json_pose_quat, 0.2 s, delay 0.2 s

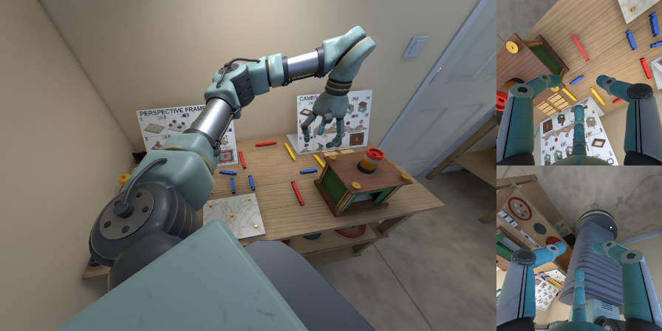R 339 -432 319, 0 29 -96, -100 0 0, 49, tips 0 -33 147, 28 16 147, -28 16 146. L 549 253 282, 0 0 -100, -82 57 1, 62, tips 0 38 146, 34 -20 147, -34 -19 147. Base. Head 50 45. Camera 81 57 606, 45 54 -71, 77 -64 -1
{"right": {"position": [0.339, -0.432, 0.319], "rotation": [0.104, -0.698, 0.700, 0.106], "gripper": 0.049, "thumb": [0.000, -0.033, 0.147], "index": [0.028, 0.016, 0.147], "middle": [-0.028, 0.016, 0.146]}, "left": {"position": [0.549, 0.253, 0.282], "rotation": [0.001, 0.462, -0.887, -0.003], "gripper": 0.062, "thumb": [0.000, 0.038, 0.146], "index": [0.034, -0.020, 0.147], "middle": [-0.034, -0.019, 0.147]}, "base": [0.000, 0.000, 0.000], "head": [0.871, 0.784]}

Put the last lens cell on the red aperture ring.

{"right": {"position": [0.335, -0.427, 0.322], "rotation": [0.104, -0.699, 0.700, 0.103], "thumb": [0.000, -0.032, 0.147]}, "left": {"position": [0.504, 0.349, 0.287], "rotation": [0.000, 0.485, -0.874, 0.018], "gripper": 0.064, "thumb": [0.000, 0.040, 0.146], "index": [0.035, -0.020, 0.147], "middle": [-0.035, -0.020, 0.147]}, "base": [-0.001, 0.001, 0.000]}
